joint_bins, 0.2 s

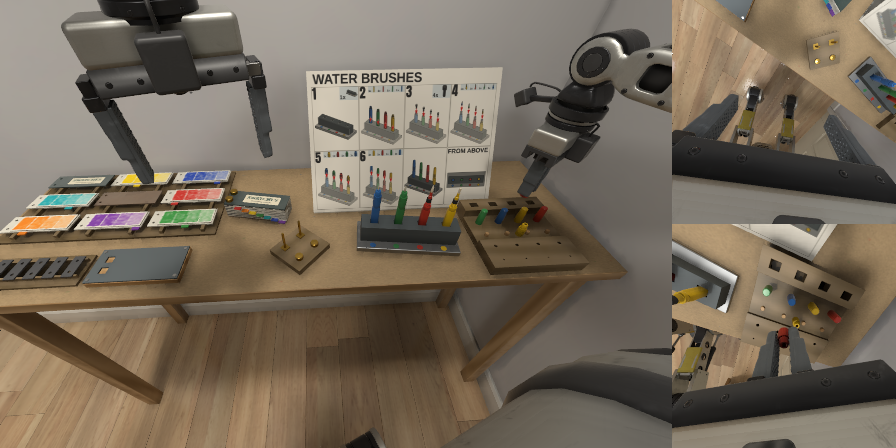R joints 59 94 -57 96 92 -91 -10, 343 -526 135, 0 -1 -100, 23 -97 1, 14. L joints 109 10 -80 84 108 -105 79, 403 -15 292, 0 0 -100, 0 -100 0, 110. Torso joints 371. Camera 114 -33 447, 65 -29 -71, -41 -91 0

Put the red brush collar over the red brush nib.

133 118 137 139 126 114 119 0 128 128 128 128 128 128 128 255 128
